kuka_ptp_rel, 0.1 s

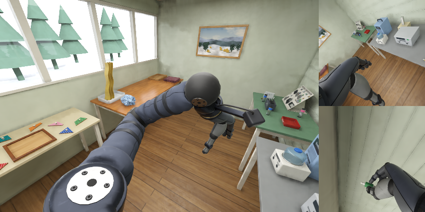R joints 102 12 -11 86 -17 -82 110, 559 -314 1129, 91 16 39, 17 -99 0, 0, tips 15 37 124, 16 60 125, 6 45 66, -10 42 59, -22 41 53. L joints 73 52 -36 133 71 -115 62, 431 220 589, 0 0 -100, -100 0 0, 96, tips 15 12 123, 21 -106 124, 4 -106 125, -13 -107 122, -28 -104 102. Torso joints 943. Base. Head 55 28. Camera 103 75 883, 51 72 -47, 82 -57 0

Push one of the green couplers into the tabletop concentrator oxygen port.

R: GRIP(0.0)
SET_base({forward 0.0, left 0.0, turn_left 3.16})
